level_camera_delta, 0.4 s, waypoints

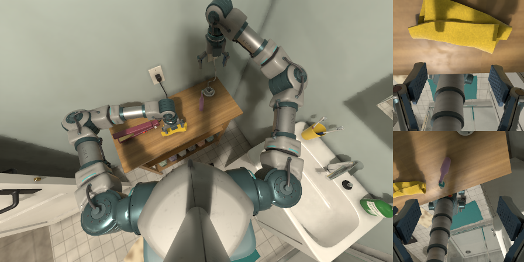R 71 512 510, 0 100 0, 99 0 14, 96. L -123 752 302, 0 100 -1, 91 1 40, 80. Base. Head -8 69. Camera 1666, 0 93 36, 100 0 0

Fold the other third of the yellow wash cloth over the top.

R499500500500500500500 L468511502498437502481
